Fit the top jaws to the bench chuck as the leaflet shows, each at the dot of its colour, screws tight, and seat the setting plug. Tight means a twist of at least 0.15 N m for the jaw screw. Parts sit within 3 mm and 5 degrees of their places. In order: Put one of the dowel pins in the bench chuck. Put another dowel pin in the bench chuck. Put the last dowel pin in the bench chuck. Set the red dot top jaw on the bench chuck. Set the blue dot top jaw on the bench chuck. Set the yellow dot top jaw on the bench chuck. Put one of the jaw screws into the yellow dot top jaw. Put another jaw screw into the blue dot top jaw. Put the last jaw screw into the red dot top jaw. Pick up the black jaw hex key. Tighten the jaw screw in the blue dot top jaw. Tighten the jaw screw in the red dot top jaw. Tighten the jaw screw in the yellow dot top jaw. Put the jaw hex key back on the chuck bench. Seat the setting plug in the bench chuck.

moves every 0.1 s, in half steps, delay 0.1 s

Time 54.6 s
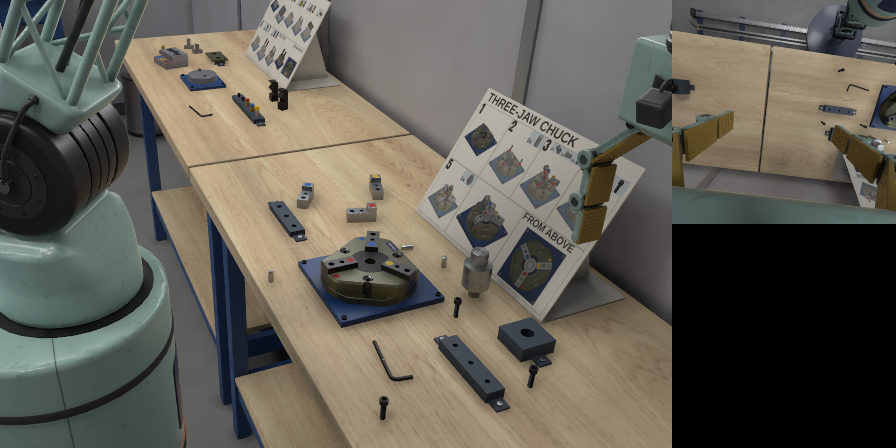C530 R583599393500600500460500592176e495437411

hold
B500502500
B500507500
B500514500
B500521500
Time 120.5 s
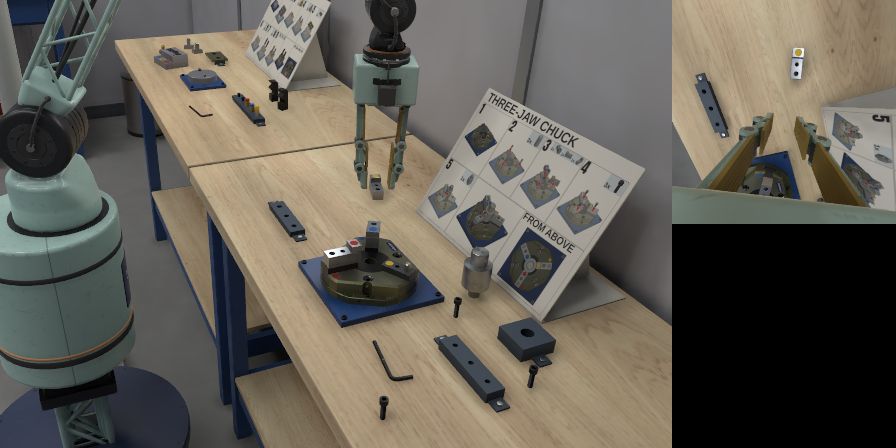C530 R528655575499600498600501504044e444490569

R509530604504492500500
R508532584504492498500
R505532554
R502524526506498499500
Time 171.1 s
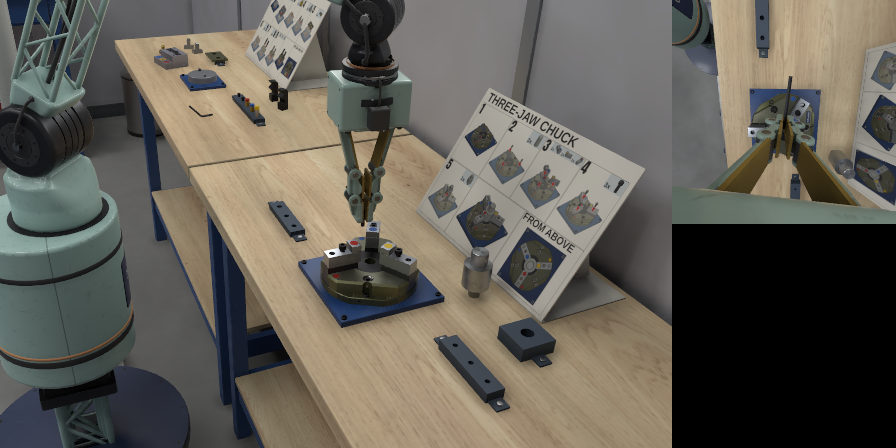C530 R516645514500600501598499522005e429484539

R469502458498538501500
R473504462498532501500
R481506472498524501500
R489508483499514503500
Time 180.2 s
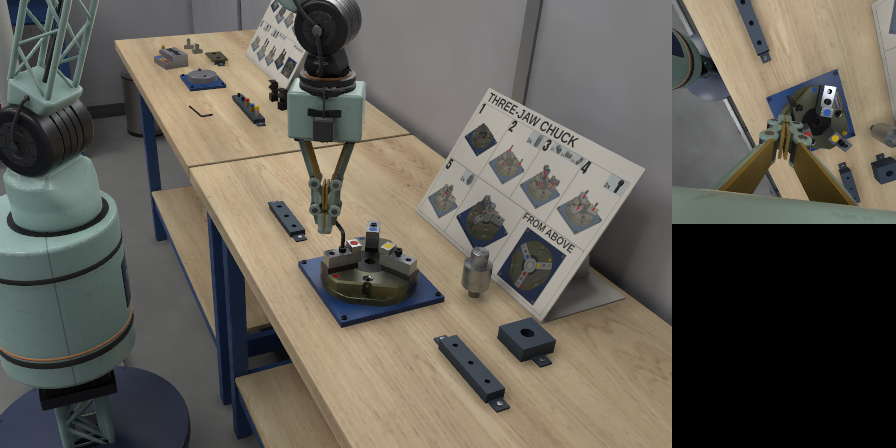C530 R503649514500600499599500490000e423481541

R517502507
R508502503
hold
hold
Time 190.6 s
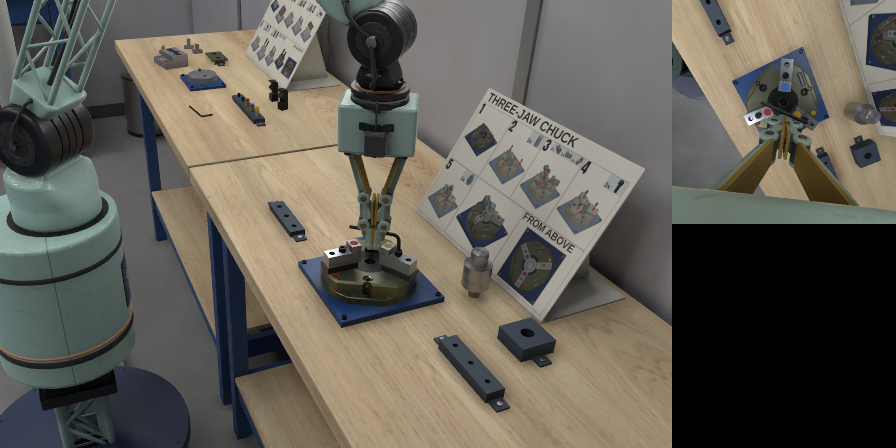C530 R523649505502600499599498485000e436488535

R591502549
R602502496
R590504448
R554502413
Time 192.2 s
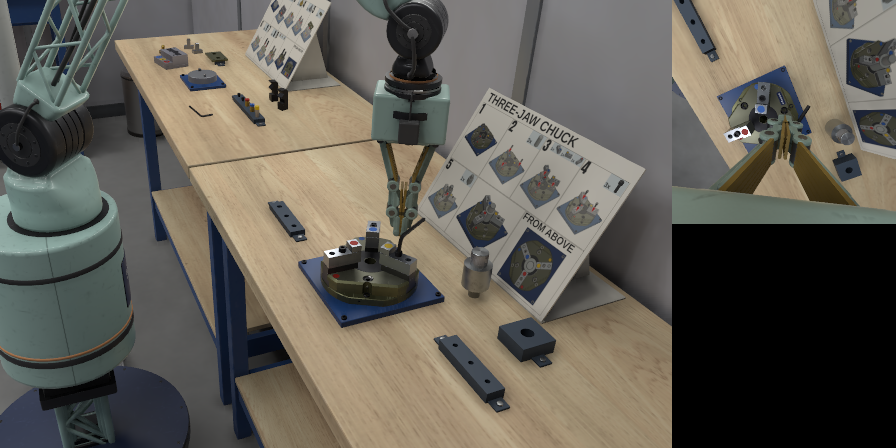C530 R539649509499600499599501488000e448494536

R532502402
R482500401
R438500420
R408500462
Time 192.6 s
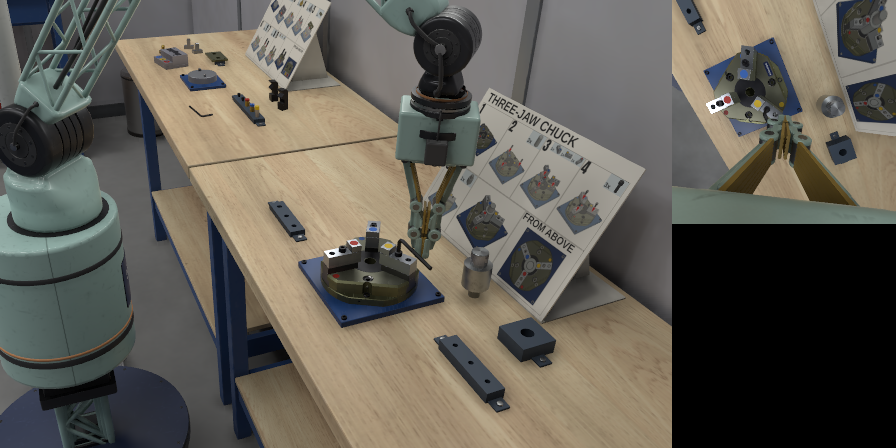C530 R538649491499600501599501488000e449497526

R399498510
R420498558498498501500
R455498591
R496500597
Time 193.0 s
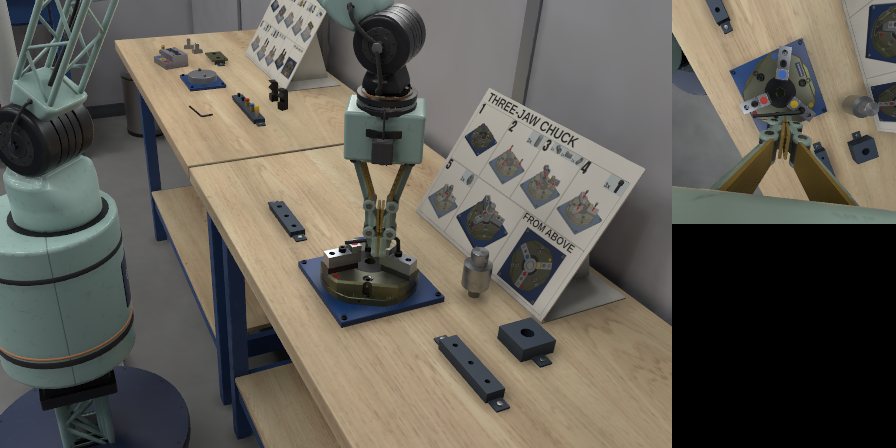C530 R522649500502600500599498488000e436488532

R530500579
R542502550
R540502529
R525500514503500501500
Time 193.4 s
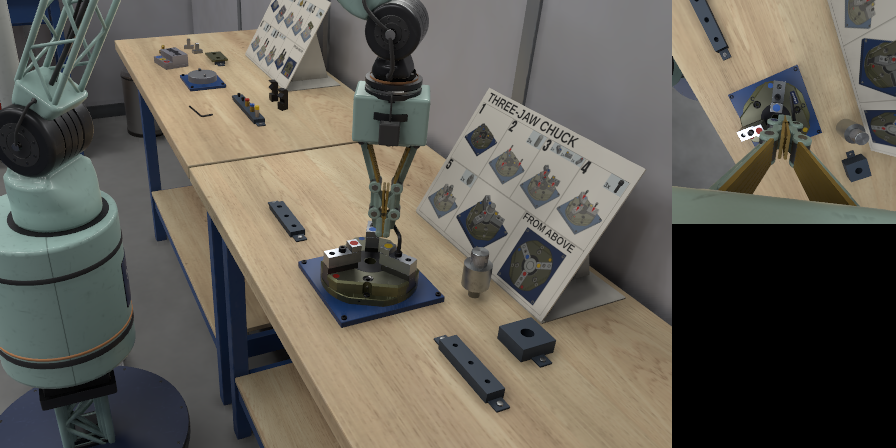C530 R528649512500600499599500488000e441490538

hold
hold
hold
R496482493500500500522
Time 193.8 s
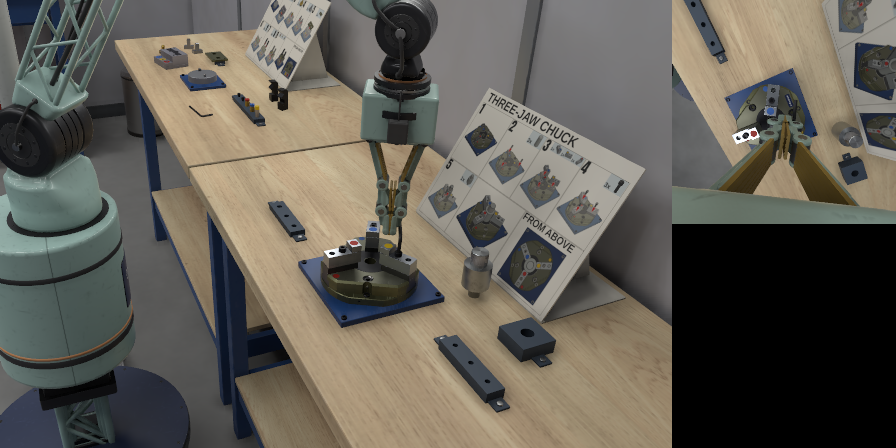C530 R529649512500600500599500488000e441490538

R493462483
R500464475496498500500
R515486468491496500500
R523512466489494501500
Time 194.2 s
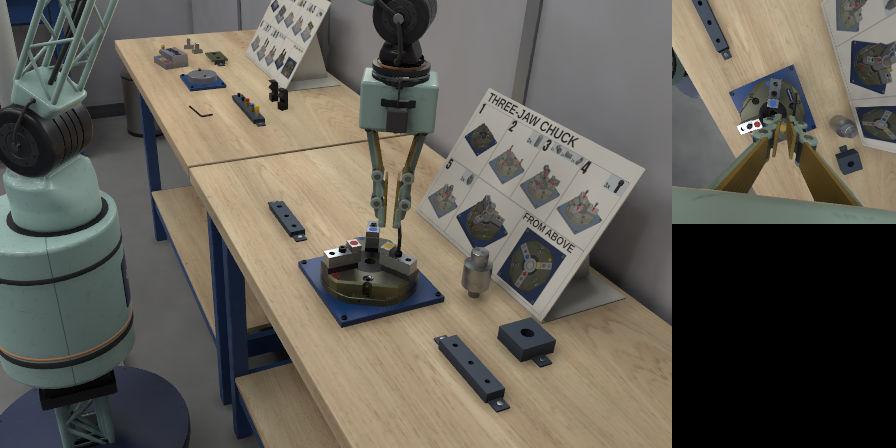C530 R530643508500600497599500490022e439489537

R523524466489494501500
R513530477492496502500
R506532490496498500478
R501522497
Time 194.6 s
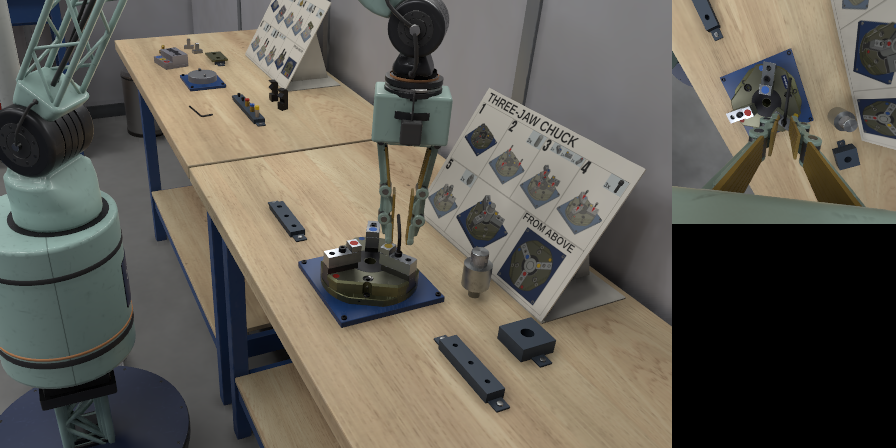C530 R533649503499600493600501493022e444492536

R499512498
hold
hold
hold
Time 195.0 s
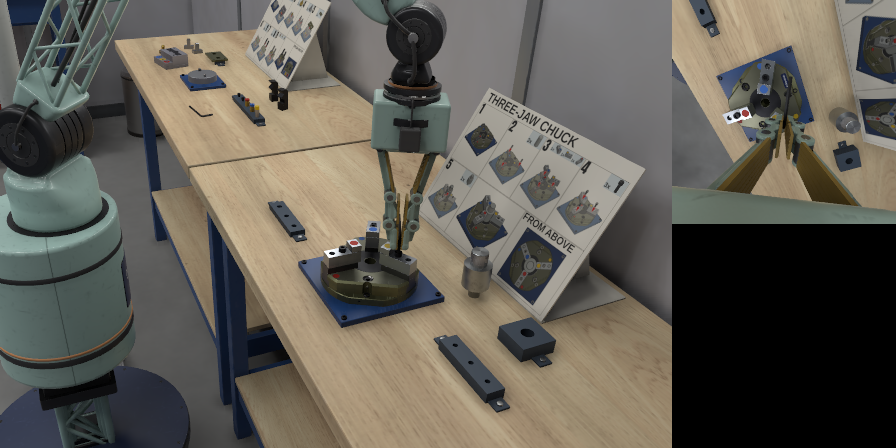C530 R533650503500600492600500493005e445492536

hold
R500502500503516501500
R502502499504532500500
R501502497506540499500
R501502497505540497500
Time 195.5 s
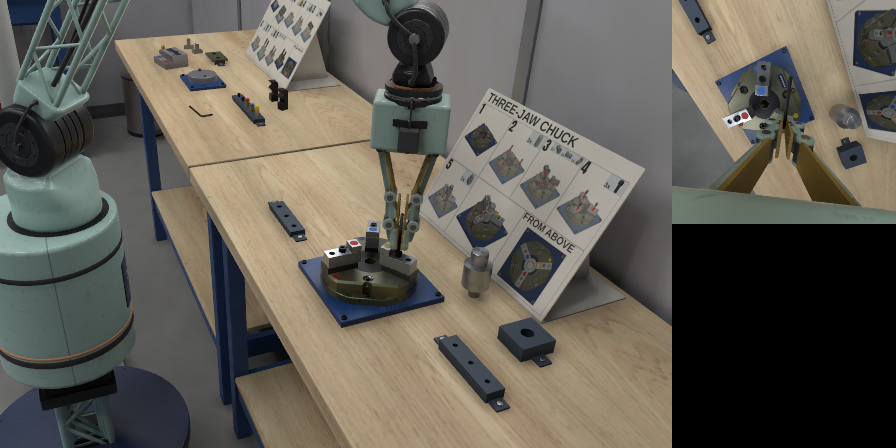C530 R533650502499600496598500479005e445493534

R501502497505542497500
R501502497504542500500
R502502499503542501500
R502502499500540500500
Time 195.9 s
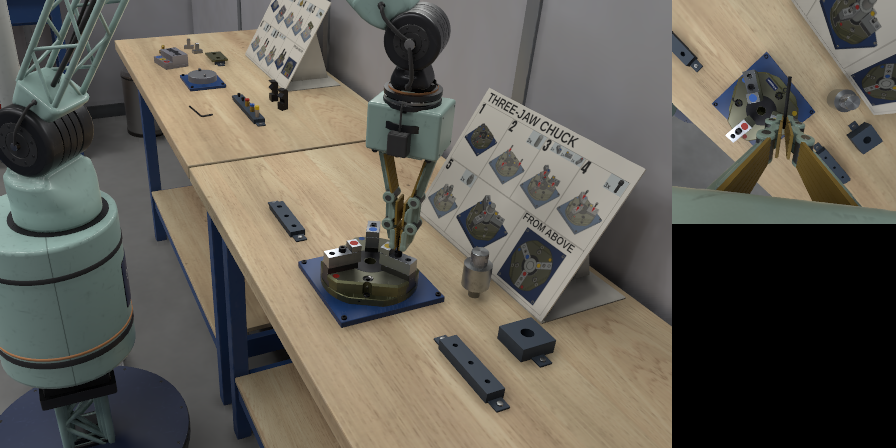C530 R533650502500600500588500452005e445493532

R502502499500526500500
hold
hold
R500502500501490502500
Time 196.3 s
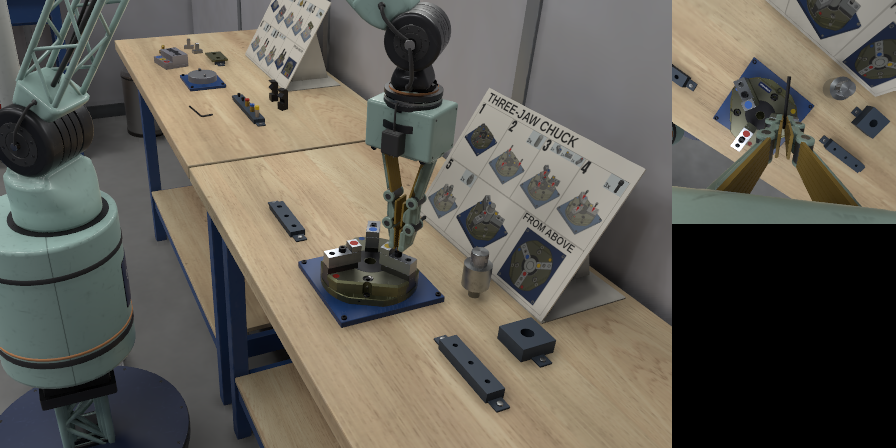C530 R533650502501600500581500441005e445493532

R500502500501478502518
R500502500500482500500
hold
hold
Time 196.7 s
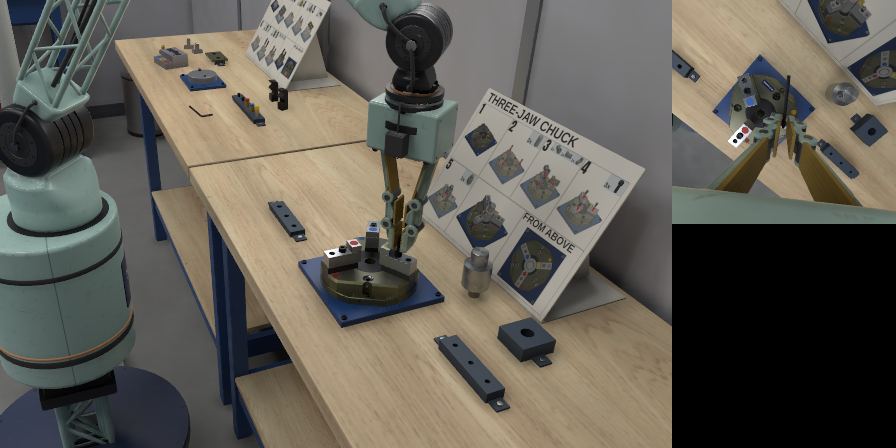C530 R533650502500600500586500450024e445493532

R500496500500498500500
R500482500502494499500
R499466498506488499500
R503464492510480497500
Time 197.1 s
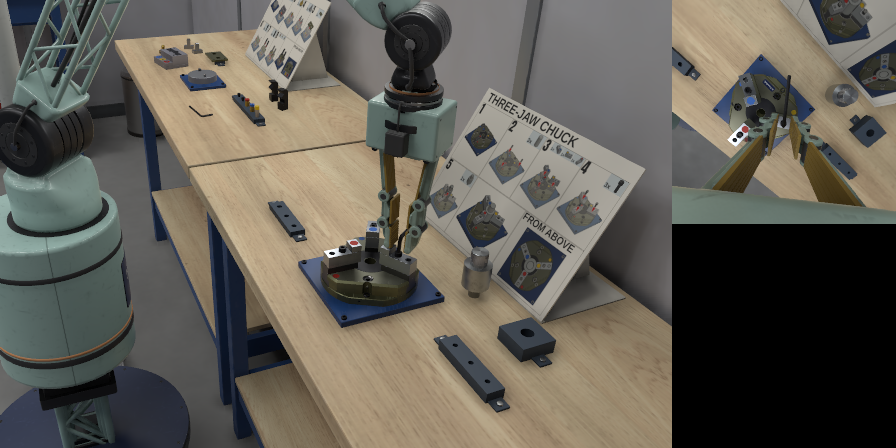C530 R533648502501600501588500452024e443492532

R506474486513470495500
R509484482517466493500
R510490484518466495500
R510498486519466497500
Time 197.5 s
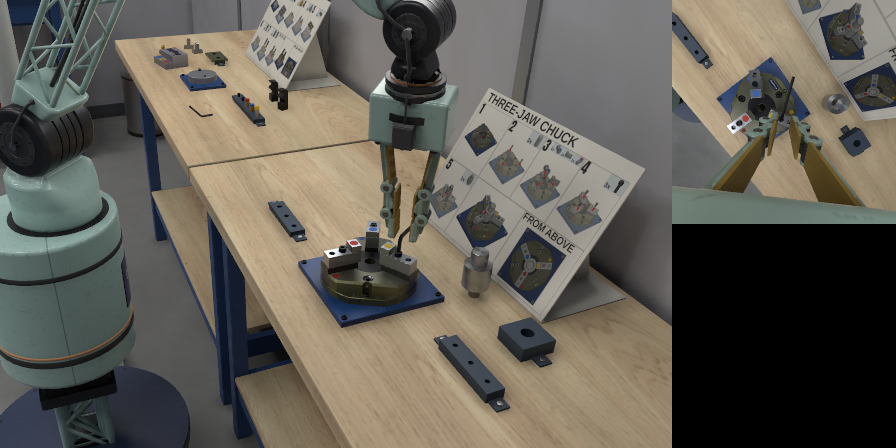C530 R535642499503599511596500472024e442493527

R512504489519466497500
R512506489518466500500
R513504491518468500500
R515506490519468501500
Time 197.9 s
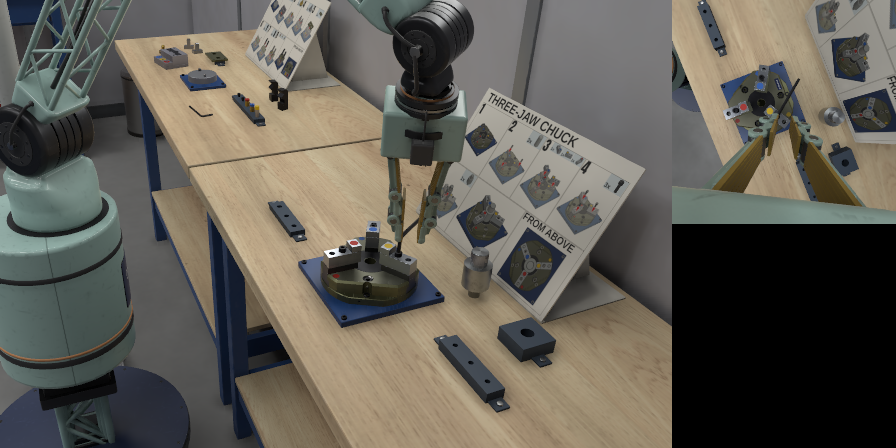C530 R537643497500597523600501497024e448498519

R513506491519466501500
R512510494517466502500
R509510495518466504500
R506508495516466505500
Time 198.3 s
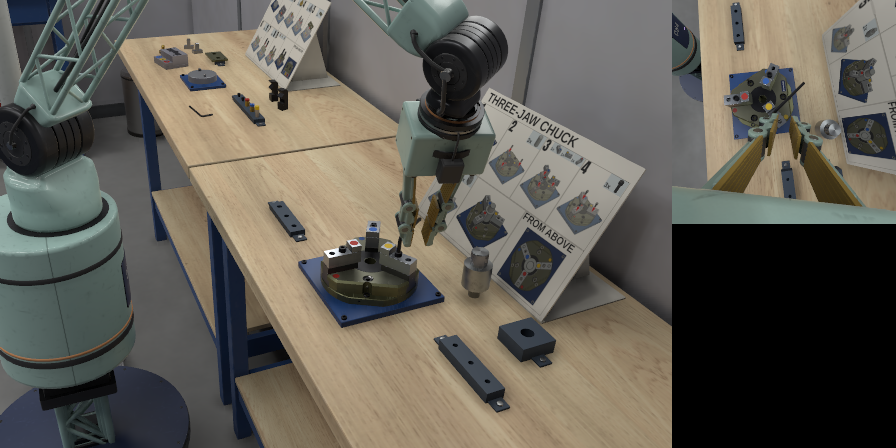C530 R540644495492594534598501521024e457507512

R504510498517466507500
R500510500517466507500
R501512502516466510500
R501512502514466510500
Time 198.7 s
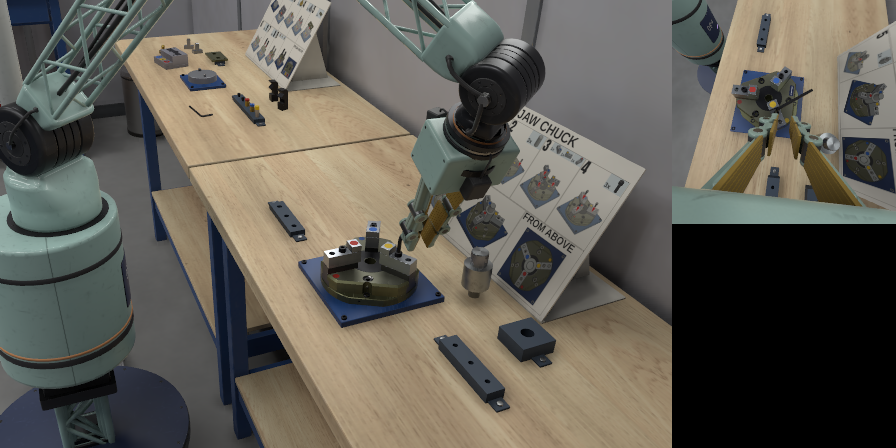C530 R540645495479589541589501545024e467517507

R501512502515466512500
R501512502515466512500
R504512503514466513496
R502512504512466514500
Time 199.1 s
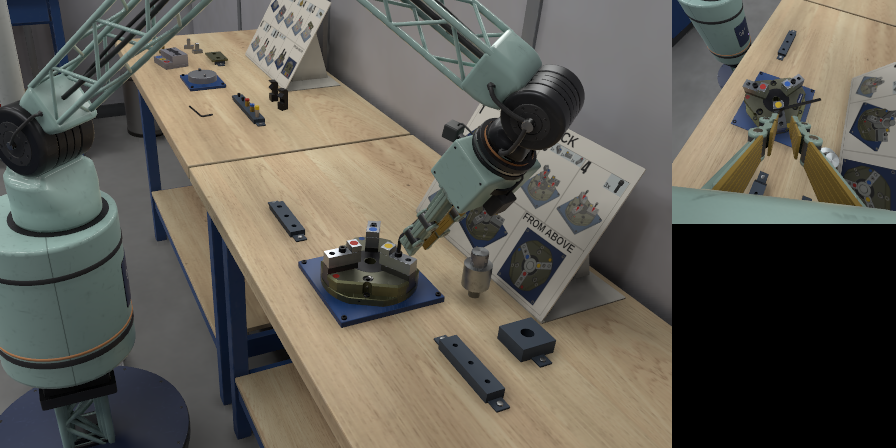C530 R541647495462582542576501565024e478529506

R502514504510466515500
R500512504511466517500
R499512507508466516500
R491516509507472514500
